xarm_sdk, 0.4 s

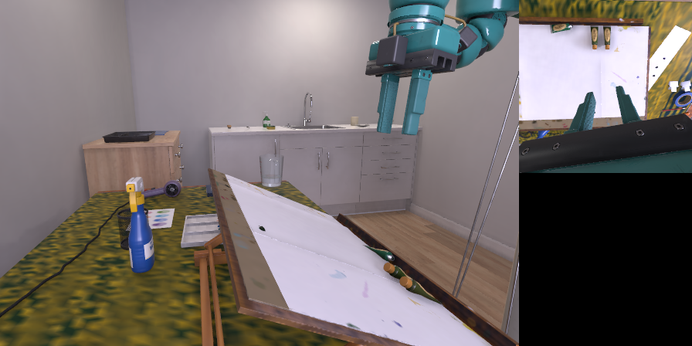R 650 214 357, 13 5 -99, -24 97 2, 34. Camera 935 609 388, -20 -96 -22, -98 20 -1
arm.set_servo_cartesian([649.7, 213.9, 357.5, 179.1, 7.7, -166.4])
arm.set_gripper_position(263)

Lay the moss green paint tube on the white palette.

arm.set_servo_cartesian([681.5, 270.2, 337.4, 180.8, 18.7, -150.3])
